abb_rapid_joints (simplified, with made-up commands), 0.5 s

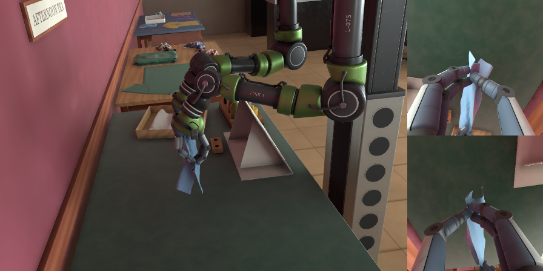R joints -24 -11 110 -18 -64 -151, 433 -97 202, -1 0 -100, -100 4 1, 0, tips 0 -14 144, 12 -2 144, -12 -3 145. L joints -25 -9 109 -19 -65 -149, 438 90 203, -1 0 -100, 100 5 -1, 0, tips 0 0 143, 12 -16 144, -12 -10 146. Torso joints 840. Base. Camera 474 1081 743, -7 -90 -42, -99 11 -7
T_ROB_R: MoveAbsJ [-23.6,-10.8,110.4,-17.9,-64.3,-151.4], v10, fine, tool0;
T_ROB_R: g_MoveTo 0.0;
T_ROB_R: Set_thumb [0.0,-14.3,143.7];
T_ROB_R: Set_index [11.5,-2.1,144.2];
T_ROB_R: Set_middle [-11.5,-2.9,144.9];
T_ROB_L: MoveAbsJ [-25.2,-9.5,109.3,-19.1,-65.2,-149.3], v10, fine, tool0;
T_ROB_L: g_MoveTo 0.0;
T_ROB_L: Set_thumb [0.0,-0.5,142.7];
T_ROB_L: Set_index [11.5,-16.5,144.0];
T_ROB_L: Set_middle [-11.5,-10.5,146.4];
Set_torso [840.3];
Set_base [0.0,0.0,0.0];

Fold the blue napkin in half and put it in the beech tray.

T_ROB_R: MoveAbsJ [-23.7,-10.8,110.4,-17.9,-64.4,-151.3], v300, fine, tool0;
T_ROB_R: Set_thumb [0.0,-0.5,137.9];
T_ROB_R: Set_index [11.5,-10.9,139.5];
T_ROB_R: Set_middle [-11.5,-14.0,139.2];
T_ROB_L: MoveAbsJ [-25.2,-9.5,109.3,-19.1,-65.3,-149.4], v300, fine, tool0;
T_ROB_L: Set_thumb [0.0,-14.3,134.7];
T_ROB_L: Set_index [11.5,-12.5,142.9];
T_ROB_L: Set_middle [-11.5,6.4,139.4];
Set_base [4.3,-106.9,0.0];
